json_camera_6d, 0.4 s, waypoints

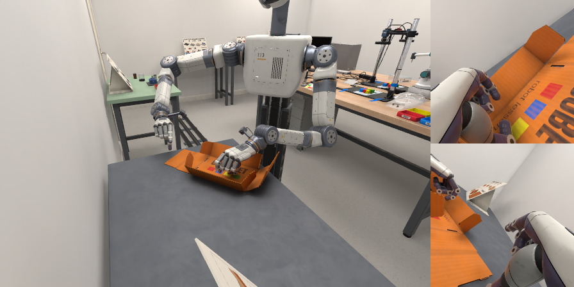R -189 3 962, 20 96 -22, 20 -26 -94, 72, tips 15 -12 123, 15 106 124, 6 43 74, -10 40 66, -21 39 60. L 32 114 845, -40 90 16, 72 20 66, 19, tips 16 -24 106, 17 -72 107, 6 -44 74, -10 -40 66, -22 -39 60. Camera 1367, -1 -88 -47
{"right": {"position": [-0.189, 0.003, 0.962], "rotation": [0.959, -0.141, 0.246, 0.204, -0.259, -0.944], "gripper": 0.072, "thumb": [0.015, -0.012, 0.123], "index": [0.015, 0.106, 0.124], "middle": [0.006, 0.043, 0.074], "ring": [-0.010, 0.040, 0.066], "little": [-0.021, 0.039, 0.060]}, "left": {"position": [0.032, 0.114, 0.845], "rotation": [-0.563, -0.378, 0.735, 0.724, 0.203, 0.659], "gripper": 0.019, "thumb": [0.016, -0.024, 0.106], "index": [0.017, -0.072, 0.107], "middle": [0.006, -0.044, 0.074], "ring": [-0.010, -0.040, 0.066], "little": [-0.022, -0.039, 0.060]}}

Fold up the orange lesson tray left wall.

{"right": {"position": [-0.192, 0.010, 0.959], "rotation": [0.962, -0.138, 0.235, 0.196, -0.246, -0.949], "gripper": 0.072, "thumb": [0.015, -0.012, 0.123], "index": [0.015, 0.106, 0.124], "middle": [0.006, 0.044, 0.074], "ring": [-0.010, 0.039, 0.066], "little": [-0.021, 0.039, 0.060]}, "left": {"position": [0.032, 0.137, 0.856], "rotation": [-0.568, -0.381, 0.729, 0.712, 0.216, 0.668], "gripper": 0.029, "thumb": [0.021, -0.012, 0.106], "index": [0.016, -0.072, 0.108], "middle": [0.006, -0.043, 0.074], "ring": [-0.009, -0.040, 0.066], "little": [-0.021, -0.039, 0.060]}}
